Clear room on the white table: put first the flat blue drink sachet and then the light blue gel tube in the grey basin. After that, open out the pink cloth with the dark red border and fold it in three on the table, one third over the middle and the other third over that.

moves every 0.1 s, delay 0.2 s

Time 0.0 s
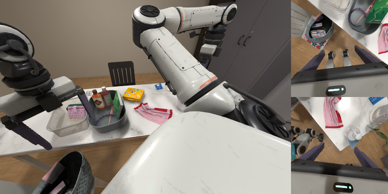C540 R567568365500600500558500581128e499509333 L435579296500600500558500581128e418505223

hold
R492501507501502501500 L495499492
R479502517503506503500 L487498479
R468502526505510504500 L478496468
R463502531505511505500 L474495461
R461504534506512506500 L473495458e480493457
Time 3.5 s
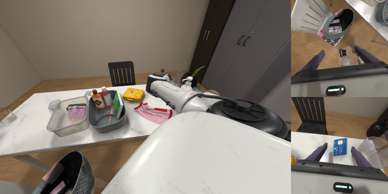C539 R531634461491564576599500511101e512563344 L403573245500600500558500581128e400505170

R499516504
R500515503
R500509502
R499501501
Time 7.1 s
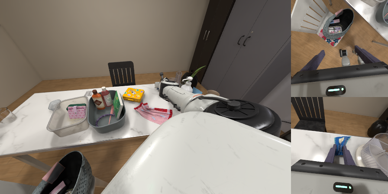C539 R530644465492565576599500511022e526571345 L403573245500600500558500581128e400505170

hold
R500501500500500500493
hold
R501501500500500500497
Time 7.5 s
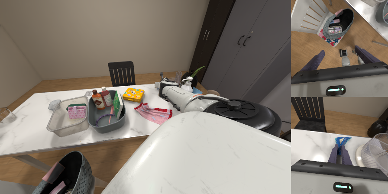C539 R530643465492564576599500511009e525570345 L403573245500600500558500581128e400505170

hold
R501501500500500500497
R501502499
hold
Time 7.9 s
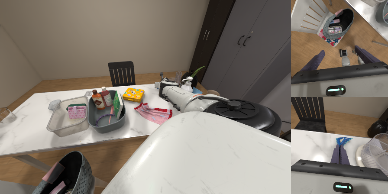C539 R530643465491564576599500511005e525570345 L403573245500600500558500581128e400505170

hold
R500502499499500500500
hold
hold
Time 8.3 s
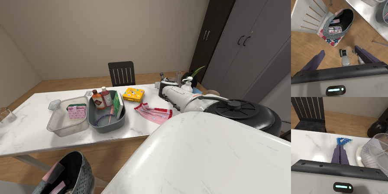C539 R531643465492564576599500511003e525570345 L403573245500600500558500581128e400505170

hold
hold
hold
hold
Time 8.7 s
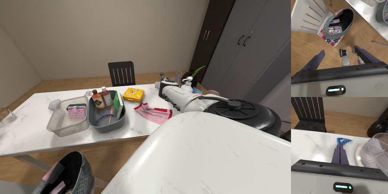C539 R531643465492564576599500511002e525570345 L403573245500600500558500581128e400505170

hold
hold
hold
hold
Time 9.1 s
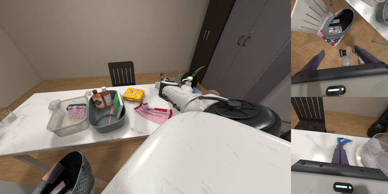C539 R531643465492564576599500511002e525570345 L403573245500600500558500581128e400505170

hold
hold
hold
hold
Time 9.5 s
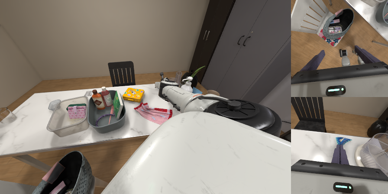C539 R531643465492564576599500511002e525570345 L403573245500600500558500581128e400505170

hold
hold
hold
hold
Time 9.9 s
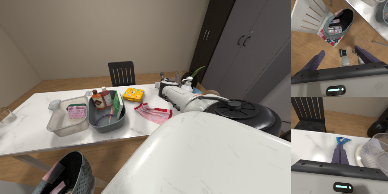C539 R531643465492564576599500511002e525570345 L403573245500600500558500581128e400505170

hold
hold
hold
hold
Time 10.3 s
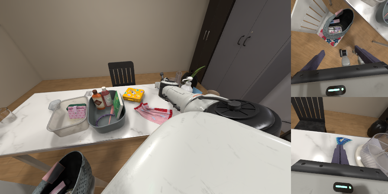C539 R531643465492564576599500511002e525570345 L403573245500600500558500581128e400505170

hold
hold
hold
hold
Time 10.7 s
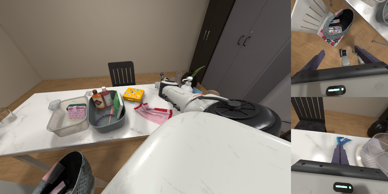C539 R531643465492564576599500511002e525570345 L403573245500600500558500581128e400505170

hold
R499502500
hold
hold
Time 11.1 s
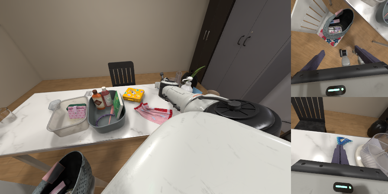C539 R531643465492564576599500511002e525570346 L403573245500600500558500581128e400505170

hold
hold
hold
hold
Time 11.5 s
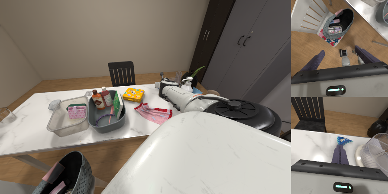C539 R531643465492564576599500511002e525570346 L403573245500600500558500581128e400505170

hold
hold
hold
hold
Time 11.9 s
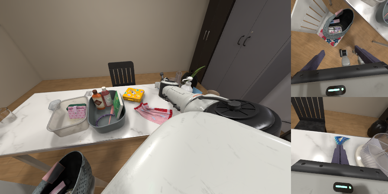C539 R531643465492564576599500511002e525570346 L403573245500600500558500581128e400505170

hold
hold
hold
hold
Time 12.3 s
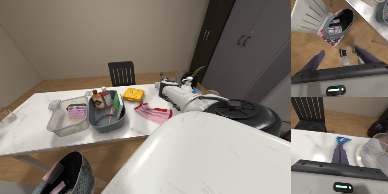C539 R531643465492564576599500511002e525570346 L403573245500600500558500581128e400505170

hold
hold
hold
hold
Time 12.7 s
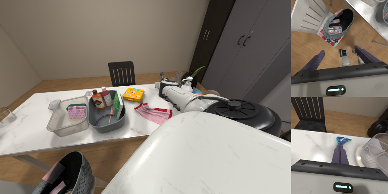C539 R531643465492564576599500511002e525570346 L403573245500600500558500581128e400505170

hold
hold
hold
hold
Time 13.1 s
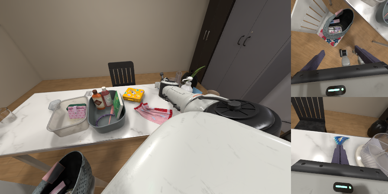C539 R531643465492564576599500511002e525570346 L403573245500600500558500581128e400505170

hold
hold
hold
hold
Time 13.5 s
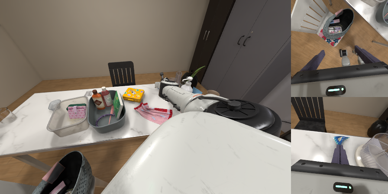C539 R531643465492564576599500511002e525570346 L403573245500600500558500581128e400505170

hold
hold
hold
hold
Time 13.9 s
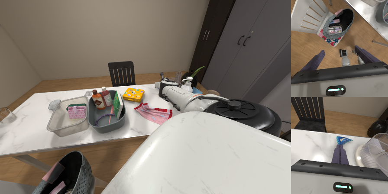C539 R531643465492564576599500511002e525570346 L403573245500600500558500581128e400505170

hold
hold
hold
hold
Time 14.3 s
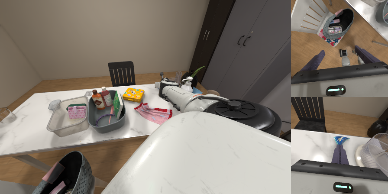C539 R531643465492564576599500511002e525570346 L403573245500600500558500581128e400505170

hold
hold
hold
hold
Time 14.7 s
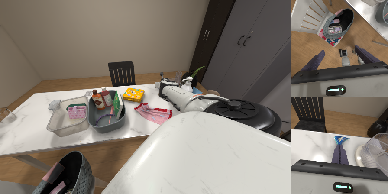C539 R531643465492564576599500511002e525570346 L403573245500600500558500581128e400505170

hold
hold
hold
hold
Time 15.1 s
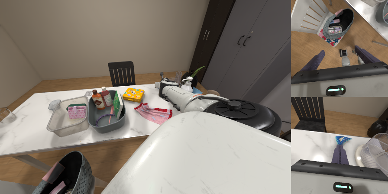C539 R531643465492564576599500511002e525570346 L403573245500600500558500581128e400505170

hold
hold
hold
hold
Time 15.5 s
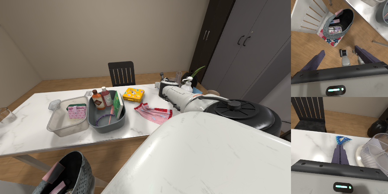C539 R531643465492564576599500511002e525570346 L403573245500600500558500581128e400505170

hold
hold
hold
hold
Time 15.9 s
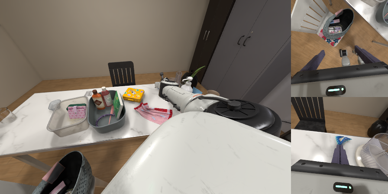C539 R530643465492564576599500511002e525570346 L403573245500600500558500581128e400505170

hold
hold
hold
hold
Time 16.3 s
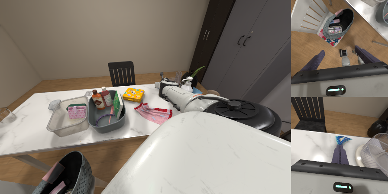C539 R530643465492564576599500511002e525570346 L403573245500600500558500581128e400505170

hold
hold
hold
hold
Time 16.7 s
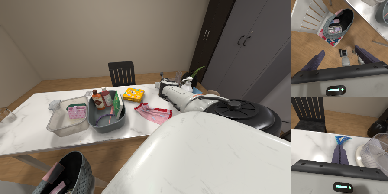C539 R531643465492564576599500511002e525570346 L403573245500600500558500581128e400505170

hold
hold
hold
hold
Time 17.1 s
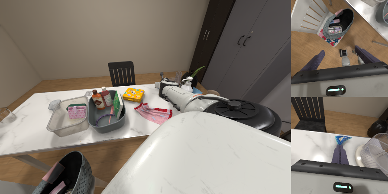C539 R531643465492564576599500511002e525570346 L403573245500600500558500581128e400505170

hold
hold
hold
hold
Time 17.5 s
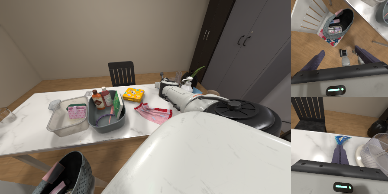C539 R531643465492564576599500511002e525570346 L403573245500600500558500581128e400505170

hold
hold
hold
hold
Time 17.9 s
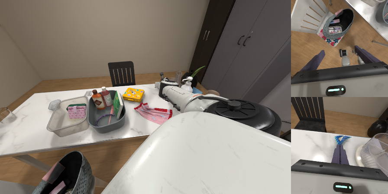C539 R531643465492564576599500511002e525570346 L403573245500600500558500581128e400505170

R494487502
R488473506501499499500
R482468511504497496500
R479469515507494493500
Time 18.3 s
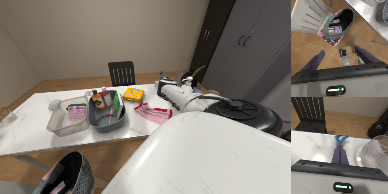C540 R529639465491564576599500511002e523569345 L403573245500600500558500581128e400505169

R478474517510492492500
R479479518511492492500
R480482517510492491500
R483484515509493492500
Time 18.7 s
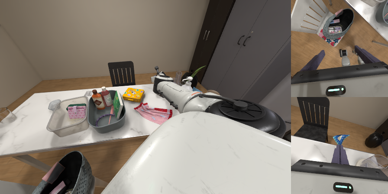C540 R520627472490556582597488520002e518564346 L403573245500600500558500581128e400505170

R490490509506495496500
R497497503502498499500
hold
hold
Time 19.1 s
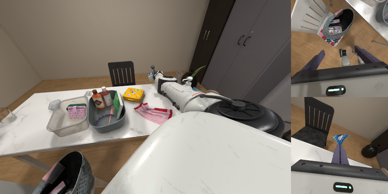C540 R514621477487548587594477527002e523565347 L403573245500600500558500581128e400505170

hold
R500500500
hold
hold
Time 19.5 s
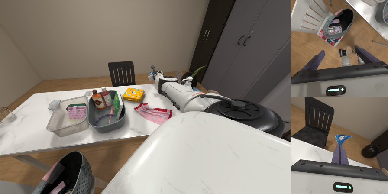C540 R514622477487548587594477527002e523565347 L403573245500600500558500581128e400505170

hold
hold
hold
hold
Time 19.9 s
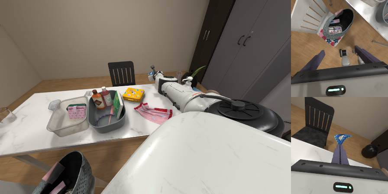C540 R514622477487548587594477527002e524565347 L403573245500600500558500581128e400505170

hold
hold
hold
hold
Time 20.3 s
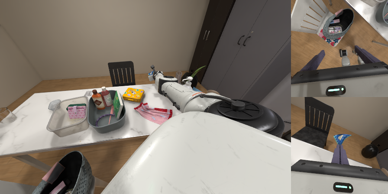C540 R514622477487548587594477527002e524565347 L403573245500600500558500581128e400505170

hold
hold
hold
hold
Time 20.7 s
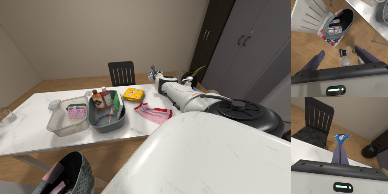C540 R514622477487548587594477527002e524565347 L403573245500600500558500581128e400505170

hold
hold
hold
hold
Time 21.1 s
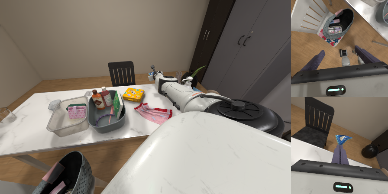C540 R514622477487548587594477527002e524565347 L403573245500600500558500581128e400505170

hold
hold
hold
hold
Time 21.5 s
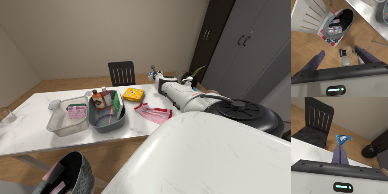C540 R514622477487548587594477527002e524565347 L403573245500600500558500581128e400505170

hold
hold
hold
hold
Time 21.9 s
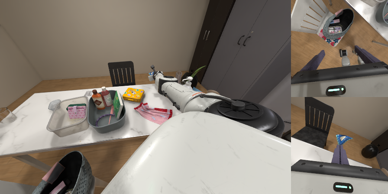C540 R514622477487548587594477527002e524565347 L403573245500600500558500581128e400505170

hold
hold
hold
hold
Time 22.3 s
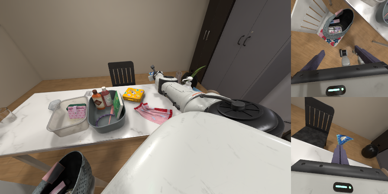C540 R514622477487548587594477527002e524565347 L403573245500600500558500581128e400505170

hold
hold
hold
hold
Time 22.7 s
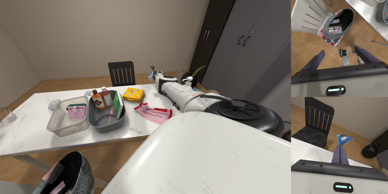C540 R514622477487548587594477527002e524565347 L403573245500600500558500581128e400505170

hold
hold
hold
hold
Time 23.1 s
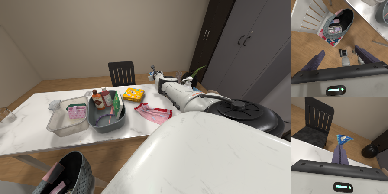C540 R514622477487548587594477527002e524565347 L403573245500600500558500581128e400505170

hold
hold
hold
hold
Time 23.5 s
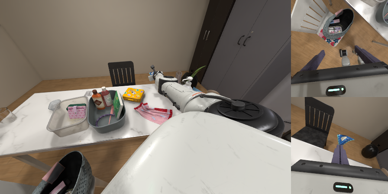C540 R514622477487548587594477527002e524565347 L403573245500600500558500581128e400505170

hold
hold
hold
hold
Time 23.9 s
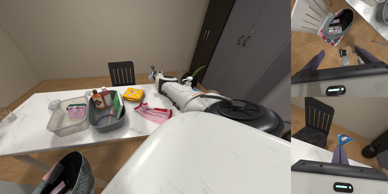C540 R514622477487548587594477527002e524565347 L403573245500600500558500581128e400505170

hold
hold
hold
hold
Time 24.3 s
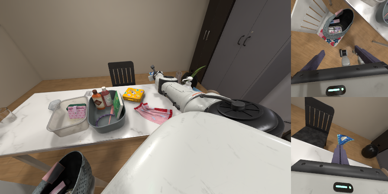C540 R514622477487548587594477527002e524565347 L403573245500600500558500581128e400505170

hold
hold
hold
hold
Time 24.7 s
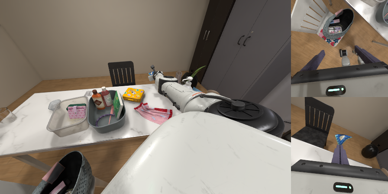C540 R514622477487548587594477527002e524565347 L403573245500600500558500581128e400505170

hold
hold
hold
hold
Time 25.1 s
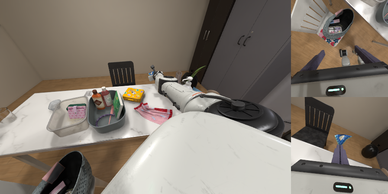C540 R514622477487548587594477527002e524565347 L403573245500600500558500581128e400505170

hold
hold
hold
hold
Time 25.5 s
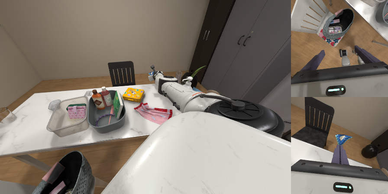C540 R514622477487548587594477527002e524565347 L403573245500600500558500581128e400505170

hold
hold
hold
hold
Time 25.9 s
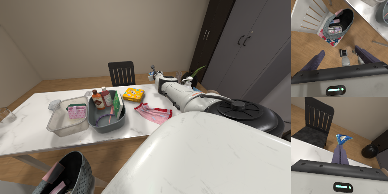C540 R514622477487548587594477527002e524565347 L403573245500600500558500581128e400505170

hold
hold
hold
hold
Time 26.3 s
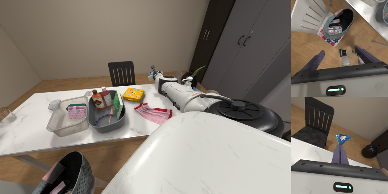C540 R514622477487548587594477527002e524565347 L403573245500600500558500581128e400505170

hold
R493498501507497484500
R487496502513494469500
R485495501514493469500
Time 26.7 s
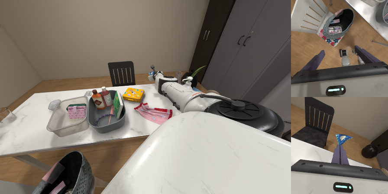C540 R514621477489547587593473527002e524565347 L403573245500600500558500581128e400505170

R487494501512492475500e496517492
R487494500511491477500e500517493
R486494499511490478500e503515494
R486494498510490480500e505514494
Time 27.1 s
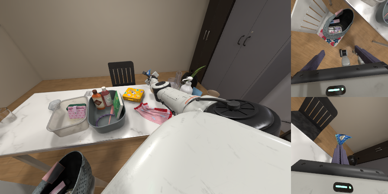C540 R508619477496534594571435527002e518571343 L403573245500600500558500581128e400505170

R486495498509489480500e506511496
R484493498510487478500e508509498
R480490497512483473500e512508499
R476489495514479468500e514507500
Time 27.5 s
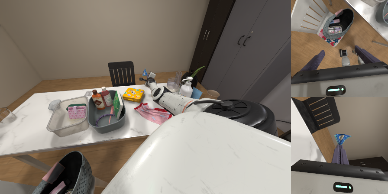C540 R502617476490521597542412524002e519578341 L403573245500600500558500581128e400505170

R474490493514478466500e515506500
R473490491513478466500e515505500
R474489489513479465500e516504500
R475489488513479465500e518502501
